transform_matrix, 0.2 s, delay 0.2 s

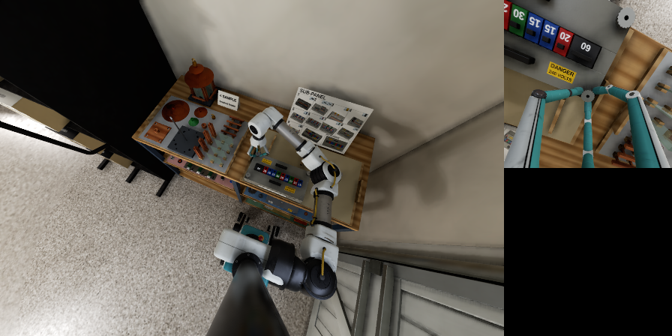R 522 149 87, 1 0 -100, 14 99 0, 22, tips 0 -18 198, 15 9 199, -15 9 199. Base. Camera 90 18 990, 35 13 -93, 36 -93 0
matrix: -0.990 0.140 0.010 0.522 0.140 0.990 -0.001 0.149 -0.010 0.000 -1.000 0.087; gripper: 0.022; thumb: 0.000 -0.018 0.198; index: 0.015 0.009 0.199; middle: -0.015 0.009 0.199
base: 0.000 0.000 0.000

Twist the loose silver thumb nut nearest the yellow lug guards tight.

matrix: -0.783 -0.622 0.009 0.521 -0.622 0.783 0.006 0.149 -0.011 -0.001 -1.000 0.088; gripper: 0.027; thumb: 0.000 -0.020 0.198; index: 0.018 0.011 0.199; middle: -0.017 0.010 0.199
